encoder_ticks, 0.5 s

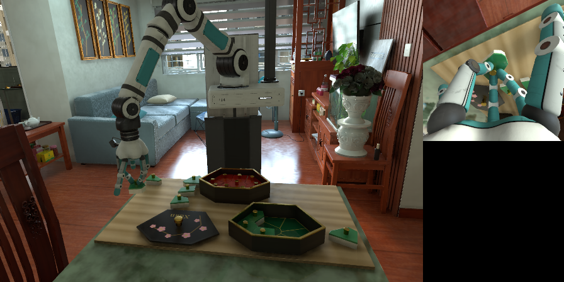R joints 40 48 97 0 35 -134, 484 -359 99, 0 0 -100, -6 100 0, 11, tips 0 -14 147, 104 -34 137, 8 10 147, -8 11 147, -106 -34 135. Torso joints 719. Base. Camera 1360 -49 514, -95 -5 -31, -3 100 -5
2506,2598,3149,2050,2442,525,11,0,-14,147,104,-34,137,8,10,147,-8,11,147,-106,-34,135,719,0,0,2048

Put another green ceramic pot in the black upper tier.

2390,2540,3208,2043,2440,974,0,0,-11,145,103,-33,138,5,8,146,-6,9,145,-102,-33,138,719,0,0,2048
